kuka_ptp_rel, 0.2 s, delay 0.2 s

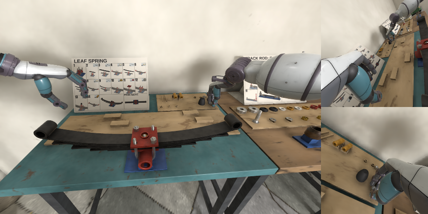R joints 140 56 -105 91 72 -57 45, 895 -362 29, 0 0 -100, 100 -6 0, 9, tips 21 42 153, 33 73 154, 9 69 154. L joints -22 106 70 110 117 -46 -20, 718 298 170, 17 -20 -97, -63 73 -26, 57, tips 21 -19 153, 30 -97 155, 6 -96 155. Torso joints 267. Base. Head -4 31. Camera 271 -6 388, 85 -6 -52, -7 -100 0

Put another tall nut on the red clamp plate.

R: PTP_REL {A1 0.24, A2 0.05, A3 0.20, A4 0.12, A5 0.15, A6 -0.38, A7 -0.09}
R: GRIP(0.0)
L: PTP_REL {A1 0.03, A2 -0.05, A3 0.01, A4 0.05, A5 -0.01, A6 -0.02, A7 0.02}
L: GRIP(56.7)
